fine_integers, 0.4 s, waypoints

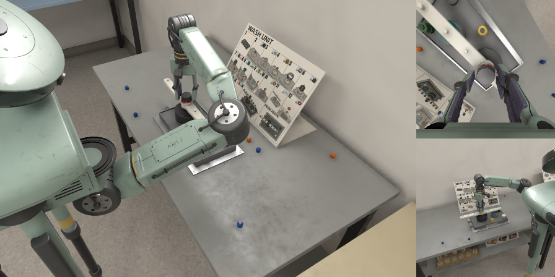R 613 275 149, 0 0 -100, -73 68 0, 45. Base. Camera 214 -572 824, 36 63 -69, 87 -50 0
61350,27533,14876,-12535,28754,29,4467,0,0,0

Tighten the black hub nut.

61345,27533,14917,-12498,28773,18,3270,60,39,-1
